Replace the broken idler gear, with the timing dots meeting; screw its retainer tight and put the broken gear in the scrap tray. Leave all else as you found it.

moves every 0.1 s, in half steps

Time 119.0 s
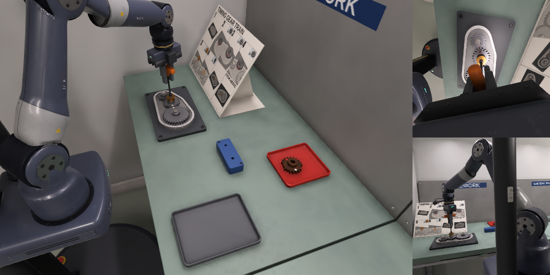C544 R464634465500600500578500563017e424540399

R500502497500588500500
R500502497500588500500
R500502497500590500500
R500502497500590500500
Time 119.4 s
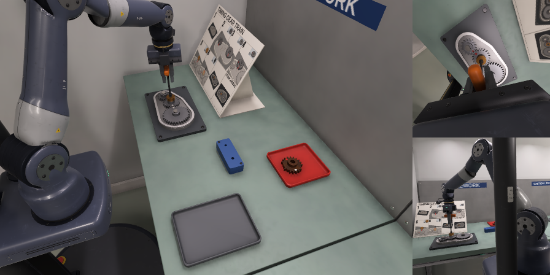C544 R464634465500600500600500509017e424540399

R500502497500588500500
R500502497502588501500
R500502497502588501500
R500502497500588500500
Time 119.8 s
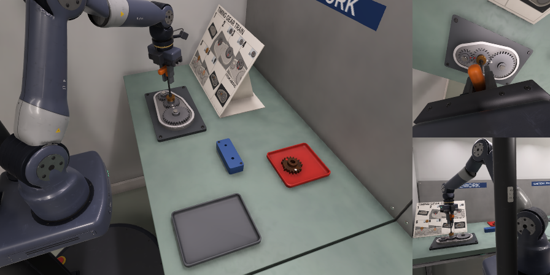C544 R464634464500600500584500445017e424540398

R500502497500588500500
R500502497500588500500
R500502497500588500500
R500502497500590500500
